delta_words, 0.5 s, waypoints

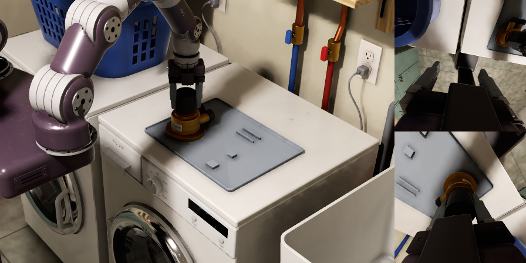R -13 931 1544, 0 100 0, -99 0 -11, 57. L -241 740 1665, 0 100 0, 65 0 -76, 94. Base. Camera 1031, 1 55 83, 100 -2 0

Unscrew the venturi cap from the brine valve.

R away 1 ccw 61 close 10 L right 0 B500500500
